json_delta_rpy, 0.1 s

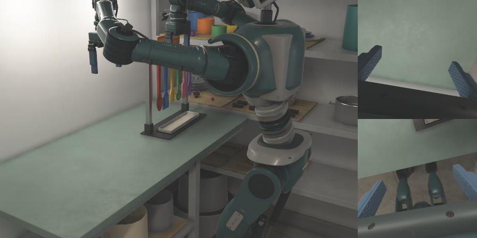R 410 -76 386, 0 0 -100, 0 -100 0, 110. L 476 266 386, 0 0 -100, 0 100 0, 110. Base. Camera -474 1317 694, 50 -80 -33, -84 -54 0

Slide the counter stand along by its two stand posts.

{"right": {"position": {"x": 0.7, "y": -1.3, "z": -4.1}, "rotation": {"roll": 2.2, "pitch": 0.4, "yaw": -2.0}, "grip": 0.64}, "left": {"position": {"x": 0.0, "y": -0.9, "z": -4.0}, "rotation": {"roll": -2.4, "pitch": 0.7, "yaw": 1.5}, "grip": 0.64}}
